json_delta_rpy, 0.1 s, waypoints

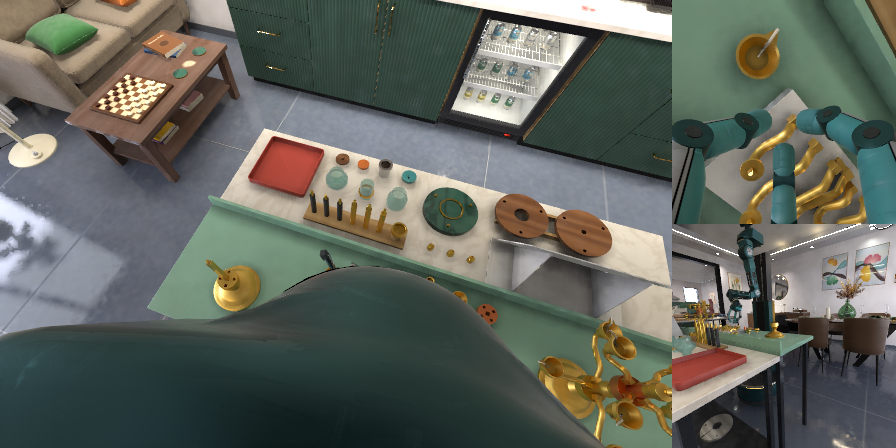R 328 59 871, 35 3 -94, 29 -95 8, 23, tips 0 -20 153, 17 10 152, -17 10 153. Base. Camera 91 18 1700, 44 13 -89, 28 -96 0

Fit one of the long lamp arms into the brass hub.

{"arm": {"position": {"x": 11.0, "y": -30.1, "z": -6.0}, "rotation": {"roll": 0.4, "pitch": 1.7, "yaw": -15.8}, "thumb": {"thumb_x": 0.0, "thumb_y": -0.1, "thumb_z": 0.0}, "index": {"index_x": 0.0, "index_y": -0.3, "index_z": 0.8}, "middle": {"middle_x": 0.3, "middle_y": 0.5, "middle_z": 0.3}}, "base": {"forward": 0.2, "left": 0.0, "turn_left": -0.1}}
